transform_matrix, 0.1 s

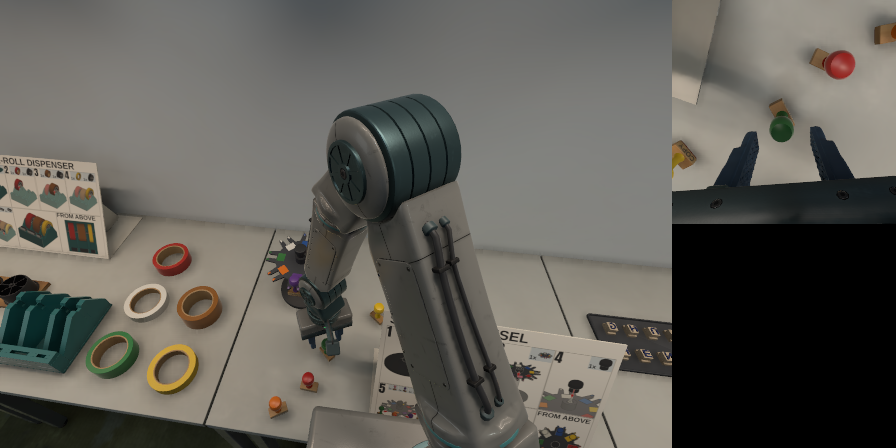R 336 223 88, 0 0 -100, -41 91 0, 50. Base. Camera 4 160 812, 70 8 -71, 12 -99 0
matrix: -0.912 -0.410 0.003 0.336 -0.410 0.912 0.000 0.223 -0.002 -0.001 -1.000 0.088; gripper: 0.050
base: 0.000 0.000 0.000

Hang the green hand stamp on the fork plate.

matrix: -0.913 -0.409 0.003 0.336 -0.409 0.913 -0.001 0.223 -0.002 -0.002 -1.000 0.086
